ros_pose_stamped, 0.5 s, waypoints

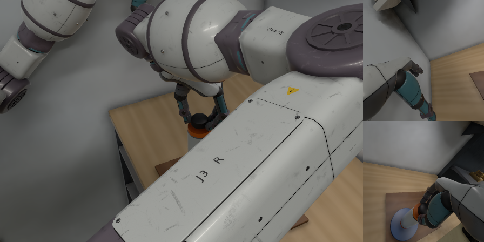R 667 79 220, 0 0 -100, 50 -87 0, 33, tips 19 30 153, 31 83 154, 6 85 154. L 762 347 341, 0 0 -100, -100 0 0, 119, tips 21 13 152, 30 -130 154, 6 -130 154. Camera 193 -350 767, 52 54 -66, 71 -70 -2
right_pose: {position: {x: 0.6666, y: 0.0787, z: 0.2199}, orientation: {x: 0.966, y: 0.260, z: 0.001, w: 0.001}}
right_gripper: {position: 0.0330}
right_thumb: {thumb_x: 0.0192, thumb_y: 0.0302, thumb_z: 0.1532}
right_index: {index_x: 0.0307, index_y: 0.0826, index_z: 0.1541}
right_middle: {middle_x: 0.0058, middle_y: 0.0847, middle_z: 0.1541}
left_pose: {position: {x: 0.7618, y: 0.3469, z: 0.3411}, orientation: {x: 0.707, y: -0.707, z: 0.000, w: 0.000}}
left_gripper: {position: 0.1190}
left_thumb: {thumb_x: 0.0213, thumb_y: 0.0135, thumb_z: 0.1519}
left_index: {index_x: 0.0300, index_y: -0.1296, index_z: 0.1536}
left_middle: {middle_x: 0.0058, middle_y: -0.1301, middle_z: 0.1545}

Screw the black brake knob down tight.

right_pose: {position: {x: 0.6652, y: 0.0802, z: 0.2206}, orientation: {x: 0.812, y: 0.584, z: -0.002, w: -0.001}}
right_gripper: {position: 0.0473}
right_thumb: {thumb_x: 0.0212, thumb_y: 0.0226, thumb_z: 0.1522}
right_index: {index_x: 0.0306, index_y: 0.0900, index_z: 0.1542}
right_middle: {middle_x: 0.0058, middle_y: 0.0910, middle_z: 0.1541}
left_pose: {position: {x: 0.7616, y: 0.3471, z: 0.3411}, orientation: {x: 0.707, y: -0.707, z: 0.000, w: 0.000}}
